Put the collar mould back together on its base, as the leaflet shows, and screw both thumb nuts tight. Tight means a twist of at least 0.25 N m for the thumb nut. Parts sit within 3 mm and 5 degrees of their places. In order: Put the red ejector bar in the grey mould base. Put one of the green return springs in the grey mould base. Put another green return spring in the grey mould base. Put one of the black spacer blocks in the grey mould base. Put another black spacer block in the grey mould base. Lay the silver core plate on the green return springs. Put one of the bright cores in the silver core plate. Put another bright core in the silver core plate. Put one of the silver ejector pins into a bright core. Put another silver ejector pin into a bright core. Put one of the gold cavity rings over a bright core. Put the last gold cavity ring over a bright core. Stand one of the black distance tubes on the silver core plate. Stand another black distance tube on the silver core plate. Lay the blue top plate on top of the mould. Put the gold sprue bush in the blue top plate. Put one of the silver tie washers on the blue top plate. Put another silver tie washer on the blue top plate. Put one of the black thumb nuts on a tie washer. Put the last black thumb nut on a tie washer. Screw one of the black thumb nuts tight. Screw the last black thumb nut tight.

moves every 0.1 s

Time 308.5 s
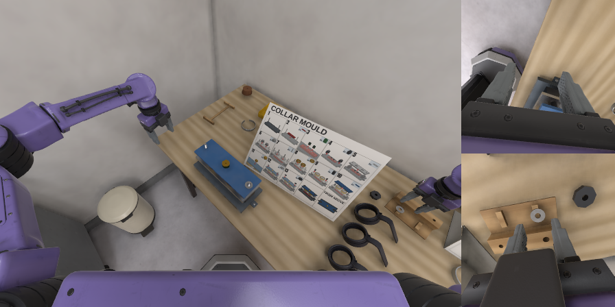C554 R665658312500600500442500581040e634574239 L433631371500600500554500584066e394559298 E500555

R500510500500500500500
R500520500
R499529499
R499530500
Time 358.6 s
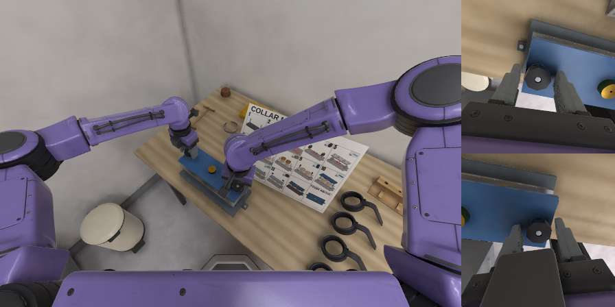C554 R506641321500600500598500479050e572536307 L458641358500600500587500451050e398567302 E500555

R500500501500435500500 L500499500500435500500
R500500501500434500500e517524506 L500499500500434500500e503490501
R500500501500434500500 L500499500500434500500
R500500500500434500500e515524505 L500500500500434500500e504489502
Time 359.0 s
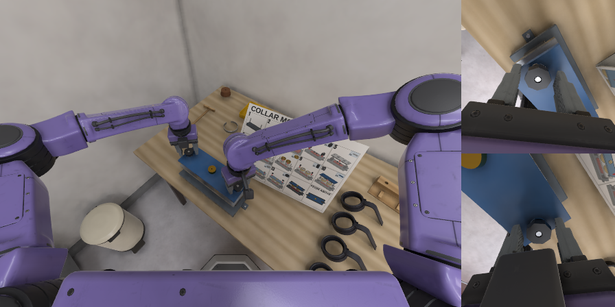C554 R506641321500600500585500552050e577543309 L458641358500600500597500525050e399563302 E500555

R500500500500434500500 L500500500500434500500
R500500499500434500500e512523503 L500500500500434500500e504488502
R500500500501434500500 L500500500500434500500
R500500500501434500500e511521502 L500500499500434500500e505488501
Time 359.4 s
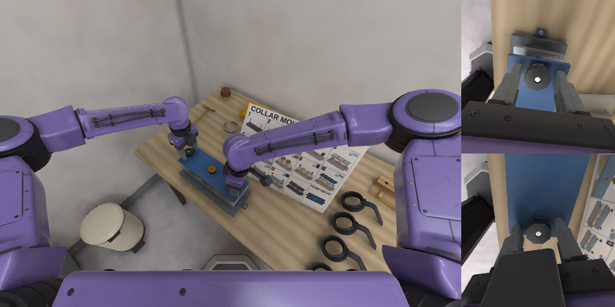C554 R506641321500600500535500594050e581551311 L458641358500600500561500579050e400559303 E500555

R500500500501434500500 L500499499499434500500
R500500499500434500500e509521501 L500500499499434500500
R500500499500434500500 L500500500500434500500
R500500500500434500500e508520500 L500500500500434500500e507486501
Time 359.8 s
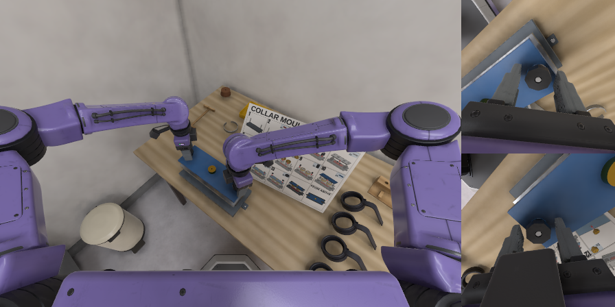C554 R506641321500600500461500592050e584557311 L458641358500600500490500599050e403554303 E500555

R500500500500434500500 L501499500500434500500
R500500500500434500500e506519500 L500499500499434500500e508487501
R500500500500434500500 L500499500500434500500
R500500500500434500500e506519499 L500500500500434500500
